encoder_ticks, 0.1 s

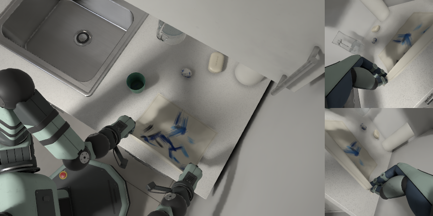R joints 129 13 56 88 33 -12 -45, 573 18 1012, 6 3 -100, 75 66 6, 0, tips 11 33 104, 20 39 104, 6 42 105, -8 36 47. L joints 157 18 47 134 69 -13 45, 414 201 1011, 0 0 -100, -75 -66 0, 0, tips 12 -34 105, 20 -40 105, 5 -43 104, -8 -37 47. Torso joints 674. Camera 484 9 1963, 6 25 -97, 97 -24 0
3512,2200,2688,3050,2427,1916,1534,0,11,33,104,20,39,104,6,42,105,-8,36,47,3835,2257,2580,3567,2836,1901,2563,0,12,-34,105,20,-40,105,5,-43,104,-8,-37,47,674

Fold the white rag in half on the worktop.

3568,2206,2705,3038,2436,1889,1538,0,17,64,87,14,25,96,3,28,96,-8,36,47,3905,2273,2595,3501,2871,1807,2459,0,17,-66,87,15,-26,97,3,-30,96,-8,-37,47,675
